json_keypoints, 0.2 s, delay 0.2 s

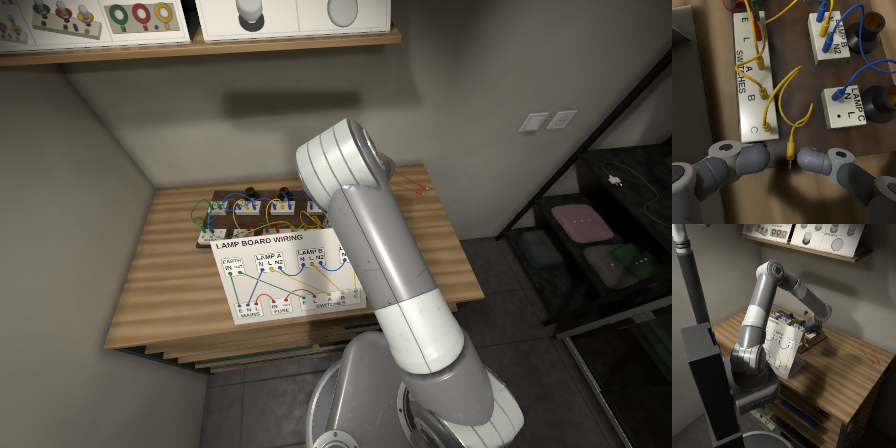R 547 357 120, -7 50 -86, 99 11 -1, 24, tips 0 -25 158, 30 124 157, 0 22 160, -30 121 160. Base. Head 16 55. Camera 9 176 876, 55 16 -82, 27 -96 0
{"arm": {"points": [554.9, 297.3, 223.9, 525.4, 354.8, 120.5, 568.7, 359.6, 120.0], "thumb": [0.0, -24.8, 157.8], "index": [30.3, 124.4, 156.9], "middle": [0.0, 22.1, 160.0], "ring": [-30.3, 121.2, 160.1]}, "base": [0.0, 0.0, 0.000], "head": [0.276, 0.961]}

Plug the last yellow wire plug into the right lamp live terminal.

{"arm": {"points": [557.4, 328.1, 220.3, 531.9, 351.1, 103.3, 575.2, 356.2, 102.9], "thumb": [0.0, -24.7, 158.0], "index": [30.3, 125.2, 156.4], "middle": [0.0, 22.2, 160.1], "ring": [-30.3, 124.2, 157.1]}, "head": [0.274, 0.961]}
